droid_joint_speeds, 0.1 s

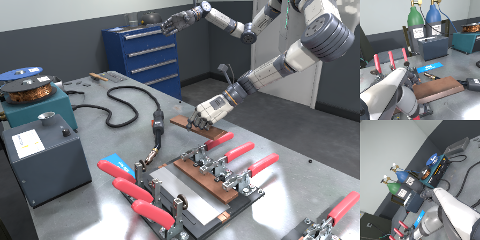R joints 31 33 -7 99 -96 58 -121, 528 -99 399, 3 99 -11, 98 -5 -20, 96, tips 15 -12 123, 21 106 124, 4 106 125, -13 107 122, -28 104 102. L joints 26 77 -75 118 164 55 -34, 416 309 120, 46 -24 -85, -69 -71 -17, 32, tips 13 -14 124, 13 -78 125, 6 -45 63, -10 -43 56, -22 -42 51. Torso joints 682. Camera 326 1082 547, 16 -87 -46, -99 -14 -8

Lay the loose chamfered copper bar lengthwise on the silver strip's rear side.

[0.01, 0.00, 0.00, 0.01, -0.01, 0.00, 0.02, 0.00, 0.000, 0.000, 0.000, 0.000, 0.000, 0.000, 0.000, 0.000, 0.000, 0.000, 0.000, 0.000, 0.000, 0.000, 0.000, 0.41, 0.34, -0.35, -0.47, -0.02, -0.77, 0.31, 0.82, 0.000, 0.000, 0.000, 0.000, 0.000, 0.000, 0.000, 0.000, 0.000, 0.000, 0.000, 0.000, 0.000, 0.000, 0.000, -0.004]
